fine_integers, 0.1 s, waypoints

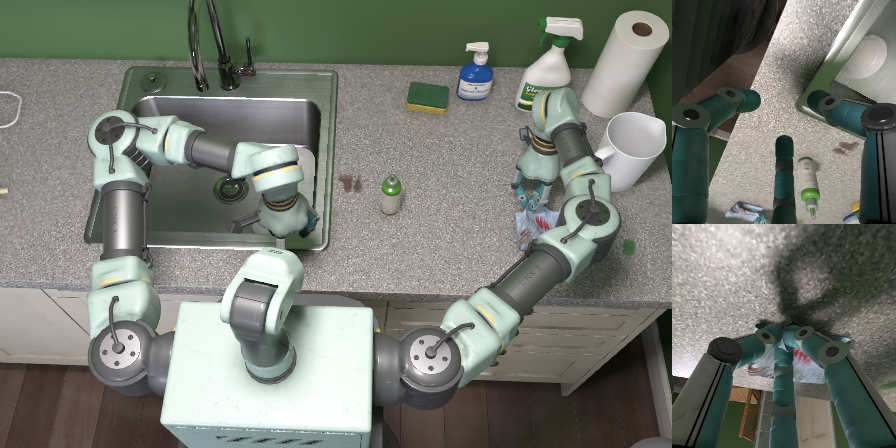R 506 -482 946, -27 0 -96, -25 -97 7, 0, tips 0 -9 149, 5 3 149, -8 4 149. L 335 20 1070, 0 0 -100, 54 84 0, 46, tips 0 31 147, 27 -15 146, -27 -15 146. Camera -235 -117 2169, 48 4 -88, 4 -100 -2
50598,-48202,94604,30464,-4003,-4256,49,0,-939,14872,539,328,14917,-798,423,14922,33452,1969,106951,-8921,-30105,-43,4644,0,3095,14657,2734,-1516,14649,-2747,-1530,14631

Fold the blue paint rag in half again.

50726,-47792,94823,30547,-3599,-4155,919,0,675,14052,-1487,-831,13609,1197,-732,13626,33469,1956,106981,-8919,-30106,-36,4693,0,3123,14709,2725,-1547,14683,-2791,-1584,14657
